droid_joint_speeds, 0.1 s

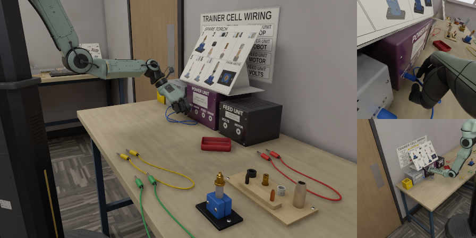R joints 38 14 72 -39 -70 108, 458 -447 39, 31 -23 -92, -64 -77 -3, 8, tips 22 37 129, 24 76 130, 8 52 85, -14 49 75. Torso joints 831. Base. Camera -764 -785 430, 91 27 -32, 28 -96 -1

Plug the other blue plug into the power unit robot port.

[0.00, -0.01, 0.01, 0.00, 0.00, 0.00, 0.88, 0.008, 0.012, 0.001, 0.003, -0.018, 0.003, 0.000, 0.000, 0.000, 0.000, 0.000, 0.000, 0.000, 0.000, 0.000, 0.00]
